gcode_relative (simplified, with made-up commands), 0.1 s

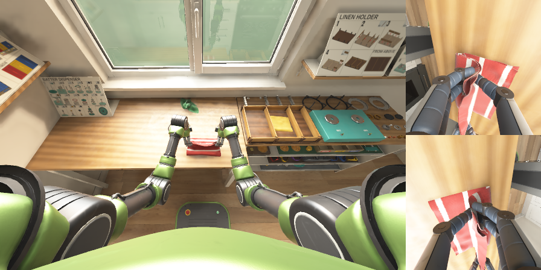R 532 -104 841, -32 16 -94, -94 4 33, 0, tips 0 -4 146, 12 6 147, -12 7 148. L 535 91 840, -32 -15 -93, 94 2 -33, 0, tips 0 5 146, 12 -6 147, -12 -6 147. Base. Head 0 58. Camera 102 0 1646, 53 0 -85, 0 -100 0

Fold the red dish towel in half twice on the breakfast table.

T1 G91 G1 X4.5 Y-0.4 Z-2.9 A0.0 B1.8 C0.0 S0.0
T2 G91 G1 X5.6 Y0.4 Z-2.6 A0.0 B2.0 C0.1 S0.0
